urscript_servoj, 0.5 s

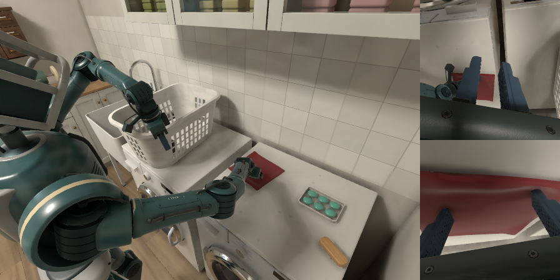R joints 70 22 -98 47 79 -31 13, 693 -178 868, 55 20 -81, -34 94 1, 96. L joints 121 14 -99 108 -71 76 -110, 371 -24 1170, 17 -7 -98, 35 94 -1, 23. Torso joints 485. Camera 70 -585 1614, 55 59 -58, 69 -72 -7
servoj([1.2264, 0.3846, -1.7108, 0.8209, 1.3800, -0.5410, 0.2217]) # right
rq_move(32) # right
servoj([2.1144, 0.2500, -1.7327, 1.8855, -1.2446, 1.3338, -1.9133]) # left
rq_move(202) # left
set_torso([0.485])

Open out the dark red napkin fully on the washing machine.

servoj([1.2264, 0.3866, -1.7063, 0.8222, 1.3864, -0.5429, 0.2150]) # right
